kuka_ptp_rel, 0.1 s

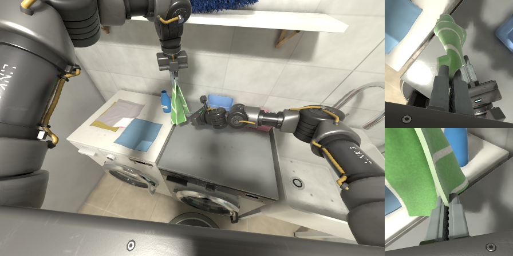R joints 76 19 -100 93 -12 -26 88, 633 72 458, 55 69 -48, 78 -62 0, 3. L joints 120 2 -122 61 -77 36 163, 643 131 641, 8 3 -100, 32 -95 0, 3. Torso joints 806. Base. Head 5 50. Camera 127 7 948, 64 6 -77, 9 -100 0

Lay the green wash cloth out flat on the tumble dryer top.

R: PTP_REL {A1 0.70, A2 0.44, A3 0.06, A4 0.80, A5 -1.55, A6 0.47, A7 0.67}
R: GRIP(4.5)
L: PTP_REL {A1 0.20, A2 0.32, A3 -0.23, A4 0.53, A5 0.55, A6 0.15, A7 -2.37}
L: GRIP(4.6)
